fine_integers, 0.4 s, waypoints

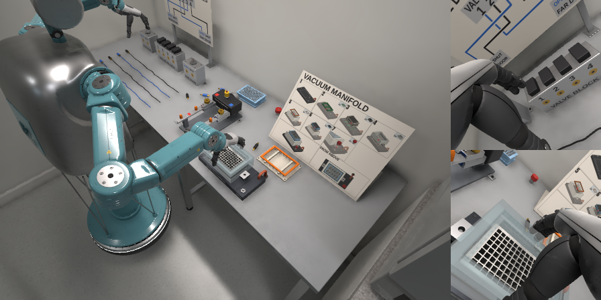R 297 -510 883, 1 3 -100, 99 -11 1, 96, tips 15 -13 122, 21 113 119, 5 112 124. L 530 280 1013, 0 0 -100, -100 0 0, 96, tips 15 12 123, 21 -106 124, 4 -106 125. Base. Camera -162 -914 1636, 48 43 -77, 66 -75 -1
29655,-51028,88258,-23339,-20822,-366,9600,1550,-1349,12158,2117,11306,11926,472,11187,12351,52977,28017,101298,-22220,22205,11,9600,1519,1197,12310,2120,-10567,12424,408,-10620,12529,0,0,0

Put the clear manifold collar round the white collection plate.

29682,-50978,87298,-23400,-20828,-253,9600,1148,561,12360,2028,8972,12521,563,8897,12549,52981,28044,101257,-22222,22205,7,9600,1519,1197,12310,2120,-10567,12424,408,-10620,12529,-27,-11,5
